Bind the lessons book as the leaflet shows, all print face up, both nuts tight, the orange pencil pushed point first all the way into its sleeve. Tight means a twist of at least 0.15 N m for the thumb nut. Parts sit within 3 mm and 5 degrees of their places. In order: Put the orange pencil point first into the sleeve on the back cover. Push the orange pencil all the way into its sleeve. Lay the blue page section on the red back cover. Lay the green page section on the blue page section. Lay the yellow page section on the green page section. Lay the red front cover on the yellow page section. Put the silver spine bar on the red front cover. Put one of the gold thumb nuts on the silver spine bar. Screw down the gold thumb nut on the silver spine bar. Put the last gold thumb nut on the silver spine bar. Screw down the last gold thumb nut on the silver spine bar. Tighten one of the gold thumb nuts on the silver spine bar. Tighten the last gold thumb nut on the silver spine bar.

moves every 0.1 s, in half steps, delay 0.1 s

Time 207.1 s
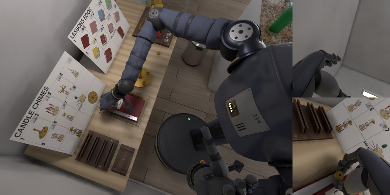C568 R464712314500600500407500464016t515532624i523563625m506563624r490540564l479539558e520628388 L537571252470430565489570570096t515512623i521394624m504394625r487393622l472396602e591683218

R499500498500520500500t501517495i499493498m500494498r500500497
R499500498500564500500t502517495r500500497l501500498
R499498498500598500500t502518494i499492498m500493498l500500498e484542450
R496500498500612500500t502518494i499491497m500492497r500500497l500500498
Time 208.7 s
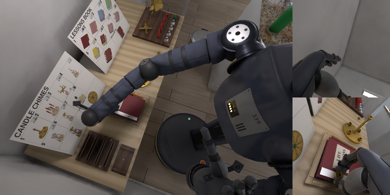C568 R464712314500600500548500588016t515531624i525563625m506563625r490541557l478541551e512647339 L537571252470430565489570570096t515512623i521394624m504394625r487393622l472396602e591683218

R501500502500400500500t499497500i500504500m500504500e504502571
R501500502500388500500t500494500i500506500m500506500r500500502l500499501
R498500501500388500500m500504500r500498503l501497503
R500500500500390500500t500496500i499503500r500499505l500498505e505474588
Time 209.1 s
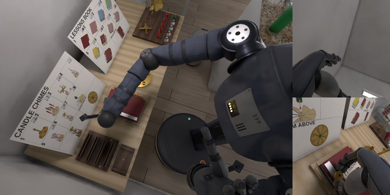C568 R464712314500600500472500596028t515526624i524568625m506569625r490540559l478540552e514646355 L537571252470430565489570570096t515512623i521394624m504394625r487393622l472396602e591683218

R500498500500390500500
R500498500500390500500m500501500l500500502
R500500500500388500500r500500502l501500502e518458590
R500500500499388498500r500500502
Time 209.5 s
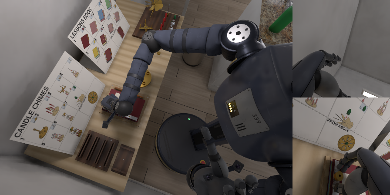C568 R464712314500600501410499544030t515524624i524569625m506570625r490540563l478539556e516639374 L537571252470430565489570570096t515512623i521394624m504394625r487393622l472396602e591683218

R500500500499390498500r500500502
R498498501497390500500r500500502l500500502e520450565
R498498501497410502500r500500502
R497496502497454502500
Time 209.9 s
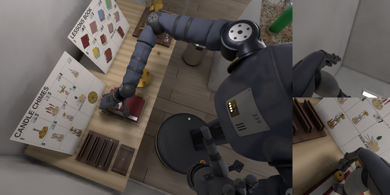C568 R464712314500600501405500469030t515524624i523569625m506570625r490540565l479539559e520629387 L537571252470430565489570570096t515512623i521394624m504394625r487393622l472396602e591683218

Rl500500501
hold
R497500500t500507500i500493500m500493500
R499500498500500500500t500511500i500489500m500489500
